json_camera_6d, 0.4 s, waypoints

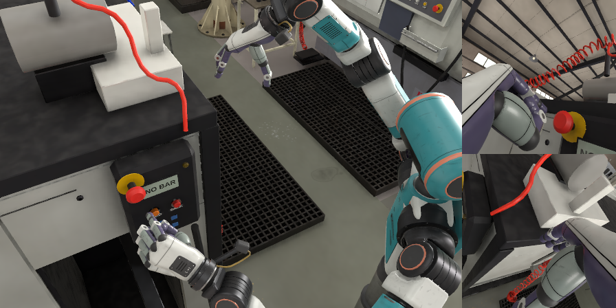R 25 -174 893, 0 72 70, -95 -21 21, 93, tips 15 -10 122, 21 103 119, 4 105 123, -13 105 119, -28 102 98. L -160 127 785, -59 -57 57, 54 24 81, 0, tips 21 -45 80, 18 -50 119, 6 -37 87, -9 -32 78, -19 -32 71. Camera 2262, 0 -72 -70
{"right": {"position": [0.025, -0.174, 0.893], "rotation": [-0.299, 0.663, -0.686, -0.954, -0.208, 0.214], "gripper": 0.093, "thumb": [0.015, -0.010, 0.122], "index": [0.021, 0.103, 0.119], "middle": [0.004, 0.105, 0.123], "ring": [-0.013, 0.105, 0.119], "little": [-0.028, 0.102, 0.098]}, "left": {"position": [-0.160, 0.127, 0.785], "rotation": [0.599, -0.783, -0.165, 0.537, 0.241, 0.808], "gripper": 0.000, "thumb": [0.021, -0.045, 0.080], "index": [0.018, -0.050, 0.119], "middle": [0.006, -0.037, 0.087], "ring": [-0.009, -0.032, 0.078], "little": [-0.019, -0.032, 0.071]}}

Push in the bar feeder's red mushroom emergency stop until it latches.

{"right": {"position": [0.024, -0.172, 0.891], "rotation": [-0.293, 0.665, -0.687, -0.956, -0.204, 0.210], "gripper": 0.093, "thumb": [0.015, -0.010, 0.122], "index": [0.021, 0.103, 0.119], "middle": [0.004, 0.105, 0.123], "ring": [-0.013, 0.105, 0.119], "little": [-0.028, 0.102, 0.098]}, "left": {"position": [-0.170, 0.121, 0.793], "rotation": [0.607, -0.774, -0.182, 0.518, 0.212, 0.828], "gripper": 0.000, "thumb": [0.021, -0.045, 0.080], "index": [0.018, -0.050, 0.119], "middle": [0.006, -0.037, 0.087], "ring": [-0.009, -0.032, 0.078], "little": [-0.019, -0.032, 0.071]}}
